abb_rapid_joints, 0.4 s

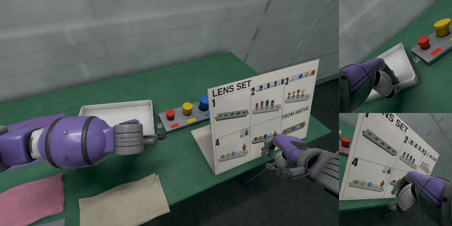R joints 35 71 -40 140 23 -70 66, 384 -233 103, 5 0 -100, 100 0 5, 20, tips 15 29 124, 24 64 125, 6 65 125, -10 40 66. L joints 60 50 -75 126 13 -96 103, 400 191 31, 0 1 -100, -85 -52 -1, 0, tips 14 -36 124, 21 -47 124, 4 -51 125, -13 -55 123. Torso joints 475. Base. Head 12 50. Camera 140 16 540, 63 13 -77, 21 -98 0
T_ROB_R: MoveAbsJ [35.0,71.0,-40.5,139.7,23.4,-70.1,66.2], vmax, fine, tool0;
T_ROB_R: g_MoveTo 20.5;
T_ROB_R: Set_thumb [14.9,29.0,124.3];
T_ROB_R: Set_index [23.7,64.4,125.4];
T_ROB_R: Set_middle [5.9,64.5,124.9];
T_ROB_R: Set_ring [-9.9,40.0,66.0];
T_ROB_L: MoveAbsJ [59.7,50.4,-75.5,126.2,13.3,-96.4,102.6], vmax, fine, tool0;
T_ROB_L: g_MoveTo 0.0;
T_ROB_L: Set_thumb [13.9,-36.0,123.6];
T_ROB_L: Set_index [21.0,-47.3,124.2];
T_ROB_L: Set_middle [3.5,-51.1,125.4];
T_ROB_L: Set_ring [-12.5,-54.5,123.1];
Set_torso [475.2];
Set_base [0.0,0.0,0.0];
Set_head [12.0,50.1];

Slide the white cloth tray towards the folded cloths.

T_ROB_R: MoveAbsJ [35.0,71.0,-40.5,139.7,23.4,-70.0,66.2], vmax, fine, tool0;
T_ROB_R: g_MoveTo 20.4;
T_ROB_R: Set_thumb [15.1,28.7,124.2];
T_ROB_R: Set_index [23.7,65.3,125.1];
T_ROB_R: Set_middle [6.0,64.5,124.9];
T_ROB_R: Set_ring [-9.9,40.2,65.8];
T_ROB_L: MoveAbsJ [57.5,47.8,-76.6,129.3,11.0,-101.7,105.5], vmax, fine, tool0;
T_ROB_L: Set_thumb [24.9,-77.7,99.6];
T_ROB_L: Set_index [19.1,-28.4,113.7];
T_ROB_L: Set_middle [5.3,-36.6,117.0];
T_ROB_L: Set_ring [-11.0,-43.2,118.2];
Set_base [-0.2,-0.1,0.0];
